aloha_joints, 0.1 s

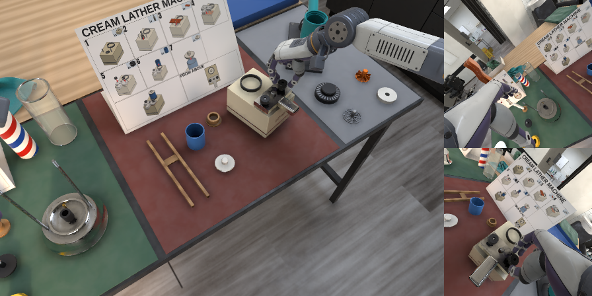R joints 96 57 -107 71 110 -45 -21, 668 -394 146, 0 0 -100, 89 45 0, 26, tips 15 26 125, 24 67 126, 7 68 125, -10 40 66, -22 39 60. L joints 96 47 -57 101 71 -103 46, 564 233 409, 0 0 -100, -100 0 0, 96, tips 15 12 123, 21 -106 124, 4 -106 125, -13 -107 122, -28 -104 102. Torso joints 680. Camera 227 82 794, 45 -29 -84, -54 -84 0
[1.675, 0.815, -0.993, 1.762, 1.239, -1.792, 0.804, 1.00, 0.015, 0.012, 0.123, 0.021, -0.106, 0.124, 0.004, -0.106, 0.125, -0.013, -0.107, 0.122, -0.028, -0.104, 0.102, 1.683, 1.002, -1.872, 1.233, 1.916, -0.779, -0.363, 0.27, 0.015, 0.026, 0.125, 0.024, 0.067, 0.126, 0.007, 0.068, 0.125, -0.010, 0.040, 0.066, -0.022, 0.039, 0.060, 0.680]

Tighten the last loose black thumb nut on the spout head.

[1.670, 0.817, -0.994, 1.766, 1.237, -1.788, 0.807, 1.00, 0.015, 0.012, 0.123, 0.021, -0.106, 0.124, 0.004, -0.106, 0.125, -0.013, -0.107, 0.122, -0.028, -0.104, 0.102, 1.628, 0.975, -1.802, 1.136, 2.053, -0.866, -0.647, 0.27, 0.015, 0.026, 0.125, 0.024, 0.067, 0.126, 0.007, 0.067, 0.125, -0.010, 0.040, 0.065, -0.021, 0.039, 0.060, 0.682]
